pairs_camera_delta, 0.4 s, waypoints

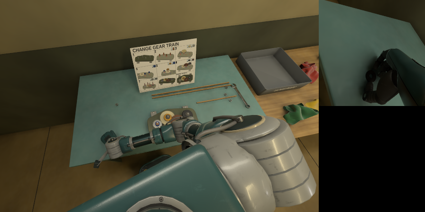R -289 225 746, -1 44 90, -77 -57 28, 20, tips 17 22 107, 17 71 107, 6 44 74, -10 40 66, -21 39 59. Base. Camera 1614, 0 -45 -90

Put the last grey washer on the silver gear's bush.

position x=+1 y=+1 z=+1 rotation rx=+0.0 ry=+0.1 rz=+0.0 grip=-7 thumb thumb_x=+1 thumb_y=+5 thumb_z=+0 index index_x=+1 index_y=-5 index_z=+0 middle middle_x=+0 middle_y=+0 middle_z=+0 ring ring_x=+0 ring_y=+0 ring_z=-1 little little_x=+1 little_y=+0 little_z=-1 | base forward=+0 left=+0 turn_left=+0.0
